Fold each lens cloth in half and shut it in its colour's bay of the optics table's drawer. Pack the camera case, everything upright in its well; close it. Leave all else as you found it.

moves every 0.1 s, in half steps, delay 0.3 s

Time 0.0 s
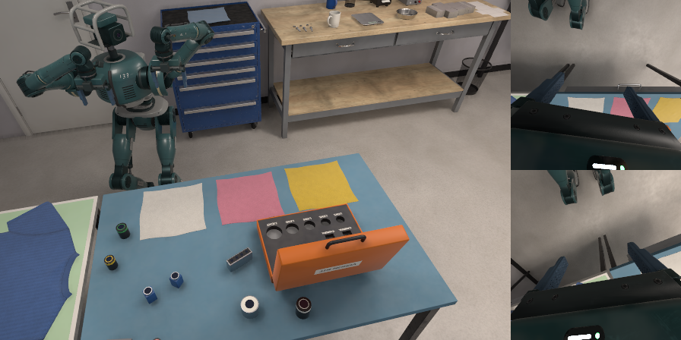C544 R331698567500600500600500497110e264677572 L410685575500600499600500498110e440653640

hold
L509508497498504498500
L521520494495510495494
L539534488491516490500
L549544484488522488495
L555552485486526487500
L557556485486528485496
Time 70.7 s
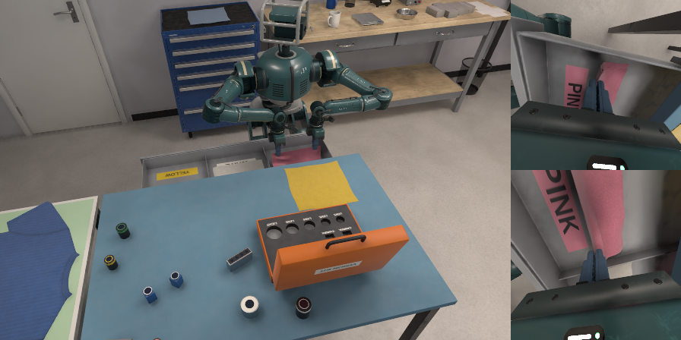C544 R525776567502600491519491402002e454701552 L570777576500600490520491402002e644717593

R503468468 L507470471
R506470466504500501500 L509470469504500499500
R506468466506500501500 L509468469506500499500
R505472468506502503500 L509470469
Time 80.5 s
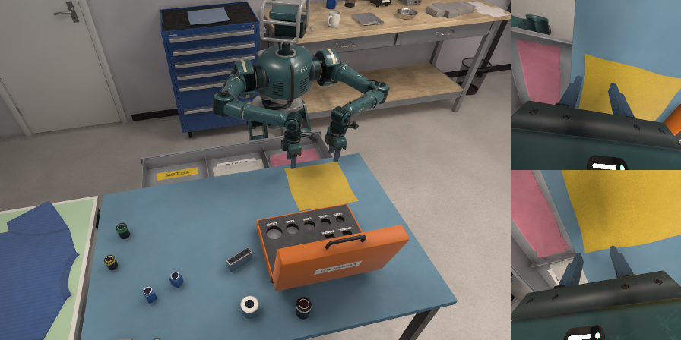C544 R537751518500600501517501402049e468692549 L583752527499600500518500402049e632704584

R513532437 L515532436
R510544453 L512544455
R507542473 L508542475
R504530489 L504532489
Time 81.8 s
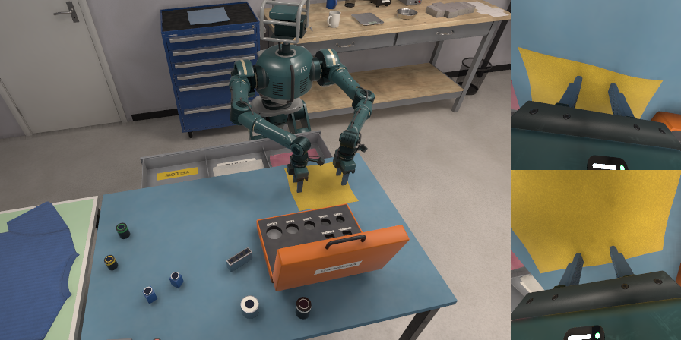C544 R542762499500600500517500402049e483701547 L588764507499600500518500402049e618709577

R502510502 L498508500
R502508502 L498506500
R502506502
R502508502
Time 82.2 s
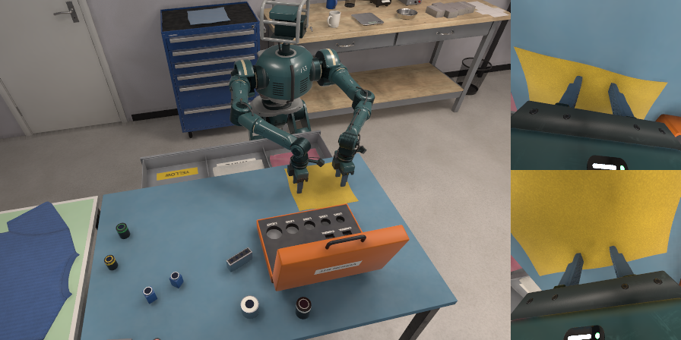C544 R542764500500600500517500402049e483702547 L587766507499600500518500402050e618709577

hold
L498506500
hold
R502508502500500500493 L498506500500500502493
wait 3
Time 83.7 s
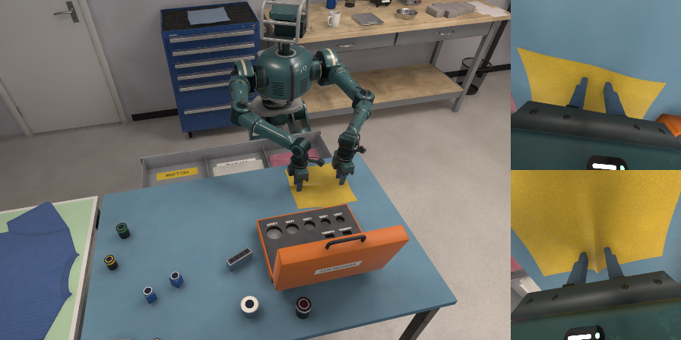C544 R542764500500600500518500402031e483702547 L587766507499600499518500402030e618709577

hold
R500508498500500500493 L500506498500500500494
hold
hold
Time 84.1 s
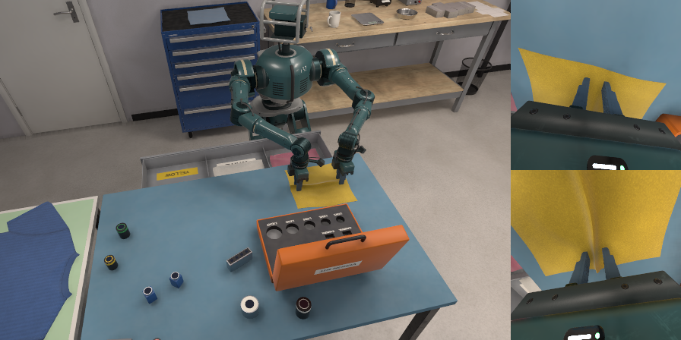C544 R542764500500600500518500402025e483702547 L587766508499600499518499402024e618709577

hold
R500508500500500500492 L500506498500500500493
hold
hold
hold
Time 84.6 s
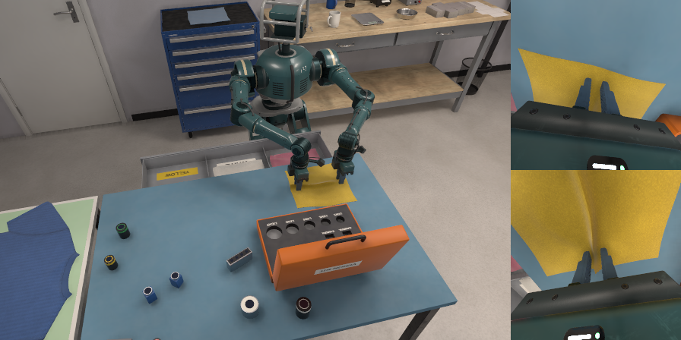C544 R542764500500600500518500402011e483702547 L587766507499600499519499402012e618709577

R500508498500500500496 L502506498502500500496
hold
L500506500500500500500
hold
hold
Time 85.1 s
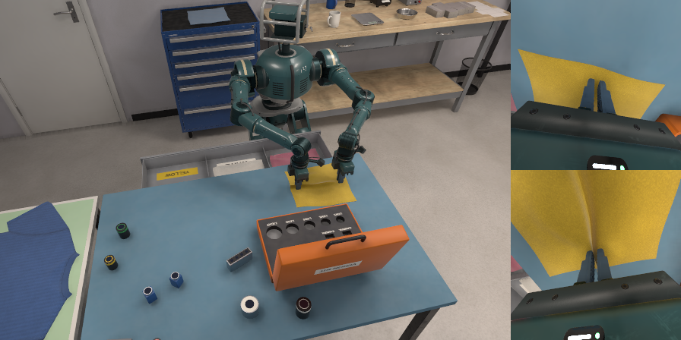C544 R542764500500600500518500402005e483702547 L587766507499600500519500402006e617709577

R500508498500500498503
R500508498500500498495 L500506500500500500495
hold
hold
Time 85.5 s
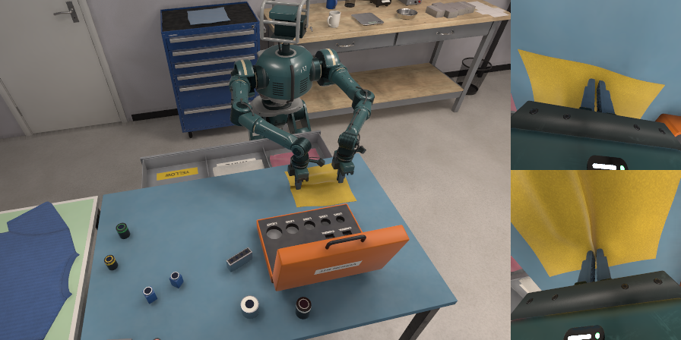C544 R542764500500600500518500402005e483702547 L587766507499600499519499402006e618709577

L502506498
hold
hold
L500494498
L500484498
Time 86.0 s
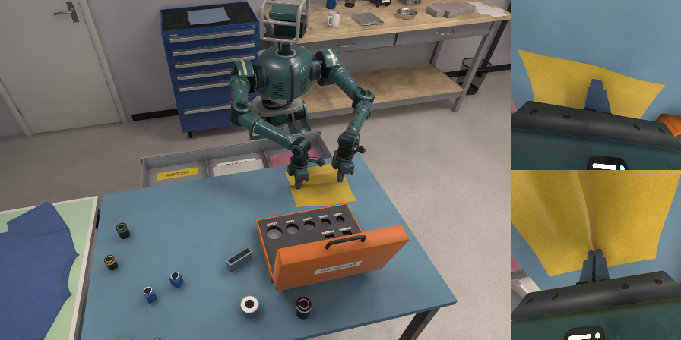C544 R542764500500600500518500402002e483702547 L587766507499600499519499402000e618709577

L500484498
hold
hold
hold
hold
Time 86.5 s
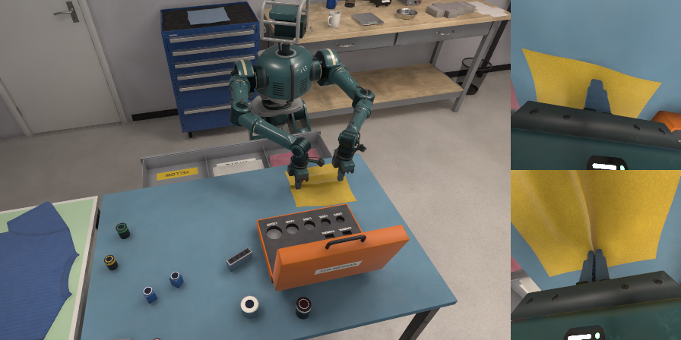C544 R542764500500600500518500402002e483702547 L587763507499600499519499402000e618708577

hold
L500502498
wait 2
L500502498502500500540
L500502498502500500540
L500502500500500500540
L500502500500500500540
L500502500500500500536
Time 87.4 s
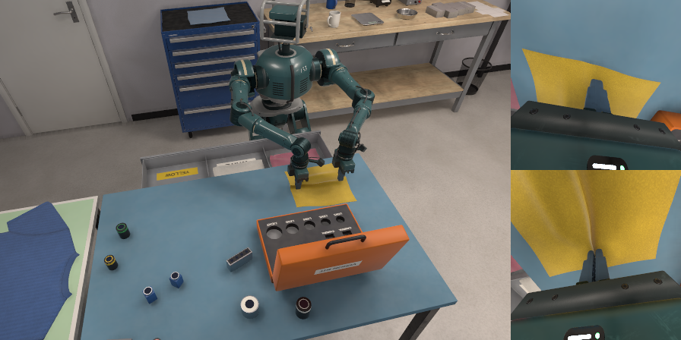C544 R542764500500600500518500402002e483702547 L587763507499600500519500402002e617708577

hold
hold
hold
hold
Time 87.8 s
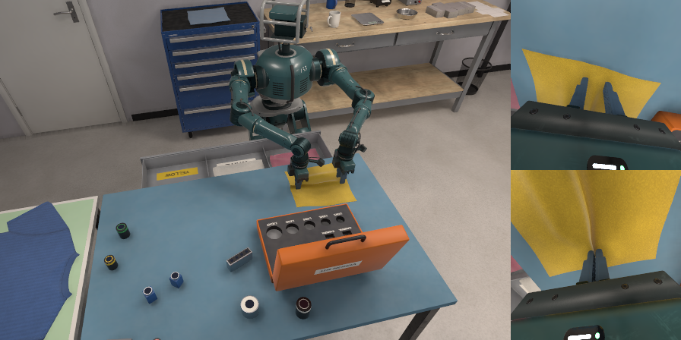C544 R542764500500600500518500402002e483702547 L587763507499600500518500402038e617708577

hold
hold
L500500498
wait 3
L500504500
L500508500
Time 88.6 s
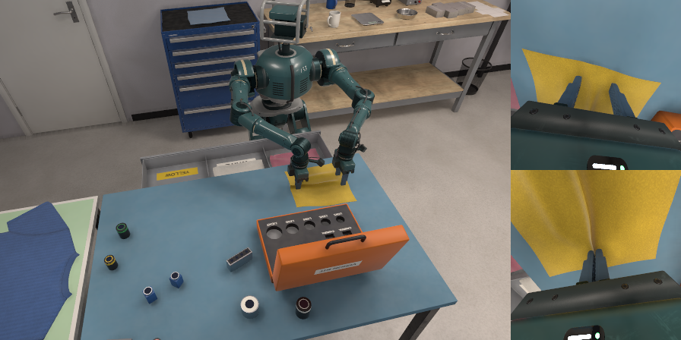C544 R542764500500600500518500402002e483702547 L587763507499600500519500402052e617708577

L500512498
L500514498
L498516500
L498514500
L498512500
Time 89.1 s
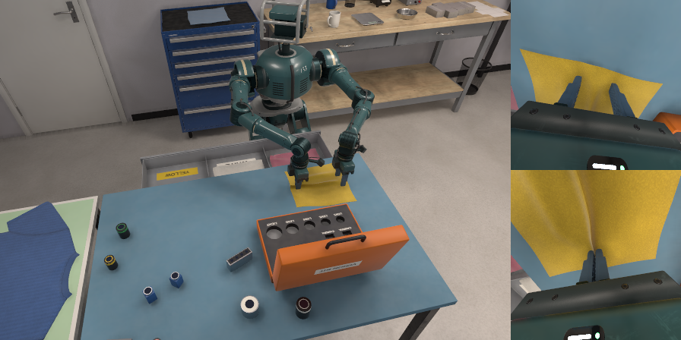C544 R542764500500600500518500402002e483702547 L587765507499600500519500402052e617709577

L500514500
hold
hold
L500514500500500500492
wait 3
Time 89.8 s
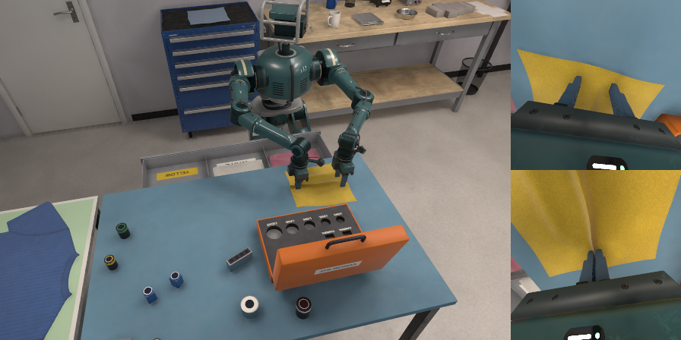C544 R542764500500600500518499402002e483702547 L587766507499600499519500402052e617709577

L500514498500500500492
hold
hold
hold
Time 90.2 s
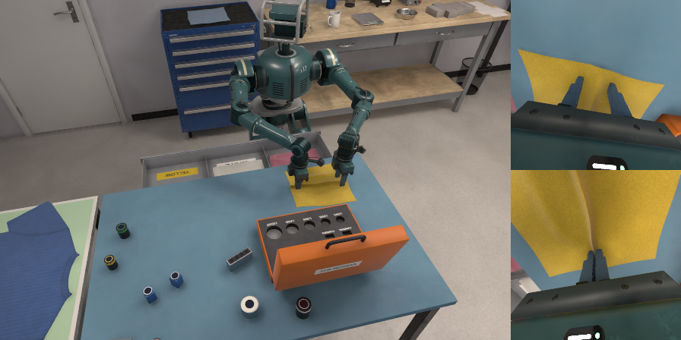C544 R542764500500600500518499402002e483702547 L587766507500600499519500402039e617709577

L500514498500500502492
hold
hold
hold
L500514498500500500492
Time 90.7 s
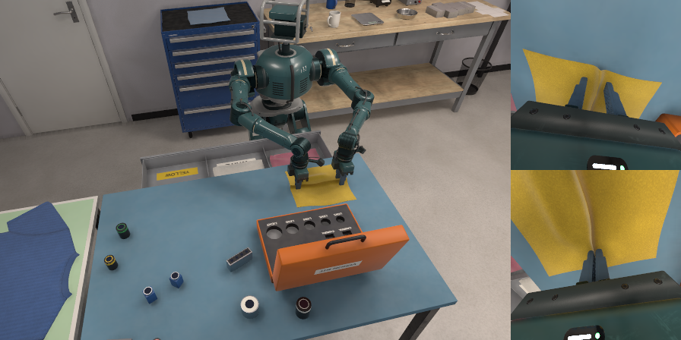C544 R542764500500600500518499402002e483702547 L587766507499600499519500402032e617709577

hold
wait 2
L500514498500500500492
hold
hold
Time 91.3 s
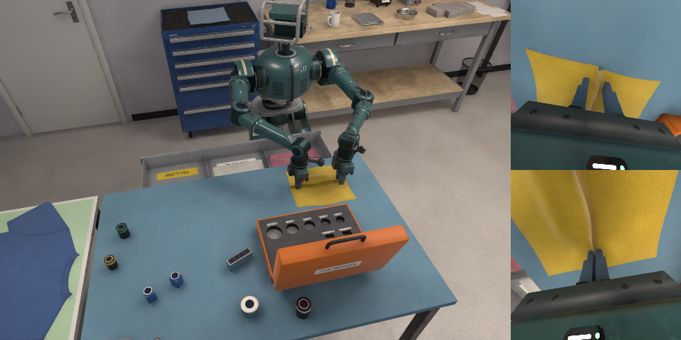C544 R542764500500600500518499402002e483702547 L587766507499600499519499402026e617709577

hold
L502514498500500500492
hold
hold
hold
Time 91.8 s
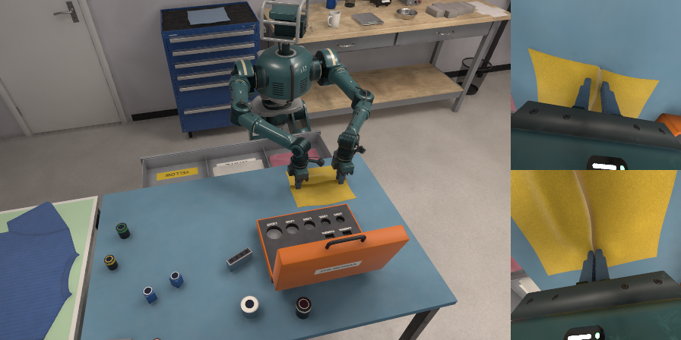C544 R542764500500600500518499402002e483702547 L587766507499600499519499402015e617709577

L502514498502500500495
hold
hold
L502514500500500500500
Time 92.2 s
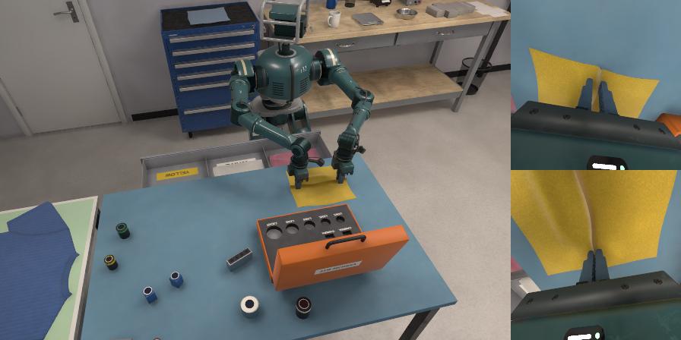C544 R542764500501600500518499402002e483702547 L587766507499600499519500402007e617709577

hold
hold
hold
hold
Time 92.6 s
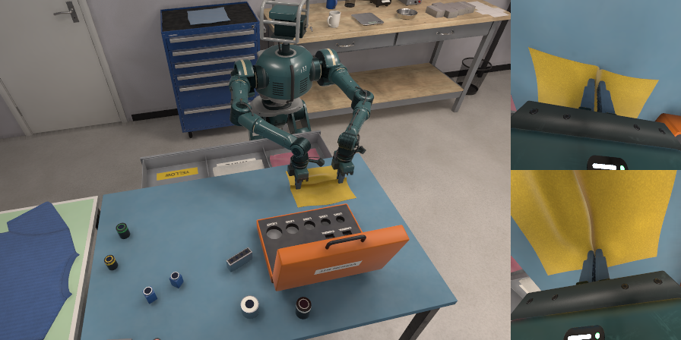C544 R542764500500600500518499402002e483702547 L587766507499600499519499402007e617709577

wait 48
R500500500 L500506500
R500490500 L500496500
R500478500 L500482500
R500466500 L500468502500500500495
R500464500 L500460502
R500466498 L498460500
R498466498 L498462498
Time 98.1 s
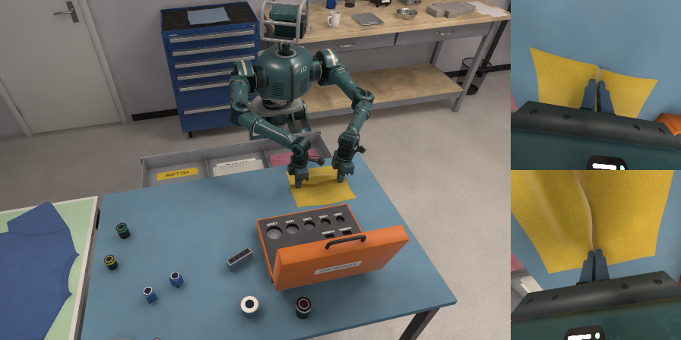C544 R542761500501600500518500402002e482700547 L587763507499600500519500402006e617708577

R498466500 L498466500
R498466502 L500466500e500476502
R500464502 L500464502
R499468504 L500466502
